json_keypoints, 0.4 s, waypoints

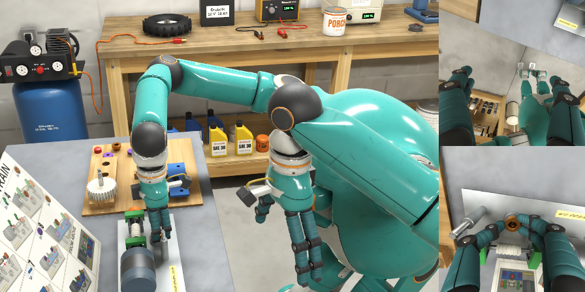R 512 -58 41, 0 0 -100, 4 100 0, 19, tips 0 -19 145, 12 17 146, -12 17 146. L 394 266 228, 0 0 -100, 0 -100 0, 126, tips 0 75 145, 12 -74 147, -12 -74 147. Base. Camera 716 741 742, -35 -79 -51, -91 41 -1
{"right": {"points": [511.4, -58.5, 160.8, 511.1, -77.7, 40.8, 512.7, -39.0, 40.8], "thumb": [0.0, -19.0, 144.8], "index": [11.5, 16.7, 146.3], "middle": [-11.5, 17.1, 146.4]}, "left": {"points": [394.3, 266.3, 347.9, 394.4, 193.3, 228.0, 394.3, 339.4, 227.9], "thumb": [0.0, 75.1, 145.4], "index": [11.5, -74.1, 146.5], "middle": [-11.5, -74.1, 146.5]}, "base": [0.0, 0.0, 0.000]}

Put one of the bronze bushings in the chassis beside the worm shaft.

{"right": {"points": [511.3, -58.5, 161.2, 510.8, -80.3, 41.2, 512.6, -36.3, 41.2], "thumb": [0.0, -22.0, 145.3], "index": [11.5, 20.0, 146.6], "middle": [-11.5, 20.5, 146.6]}, "left": {"points": [394.2, 266.3, 348.0, 394.4, 193.2, 228.0, 394.2, 339.3, 228.0]}}
